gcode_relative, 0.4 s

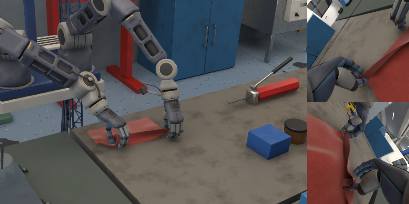R 765 23 918, 18 0 -98, 85 51 15, 28, tips 12 19 104, 18 60 105, 3 60 105, -11 59 102. L 800 201 920, -16 0 -99, -98 14 15, 18, tips 13 -24 104, 18 -56 105, 3 -53 105, -11 -53 102. Camera 1868 -621 1720, -73 51 -45, 55 83 5

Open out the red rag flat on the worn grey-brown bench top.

T1 G91 G1 X23.0 Y-7.3 Z3.2 A1.9 B-4.6 C-6.0 S39.4
T1 M100 (thumb) 0.1 1.1 0.1
T2 G91 G1 X23.3 Y3.7 Z1.5 A0.1 B-10.9 C-1.6 S40.0
T2 M100 (thumb) 0.3 2.8 0.4
T2 M100 (index) -0.5 -1.5 0.2
T2 M100 (middle) -0.1 -6.2 0.1
T2 M100 (ring) -0.1 -5.6 0.1
